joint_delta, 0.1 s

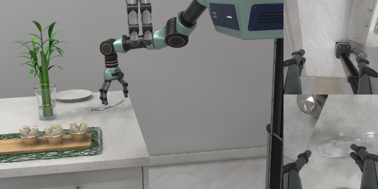R joints 16 47 56 42 -84 -56, 422 -630 957, -6 -3 -100, 85 53 -6, 102, tips 0 -60 146, 12 59 147, -12 59 147. L joints -6 142 118 -43 63 -71, 411 361 1343, 0 0 -100, 0 -100 0, 126, tips 0 75 145, 12 -74 147, -12 -74 147. Torso joints 906. Camera 485 1097 1415, -10 -96 -25, -99 12 -4

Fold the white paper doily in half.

R511484469482521489501t500499500i500501500m500501500
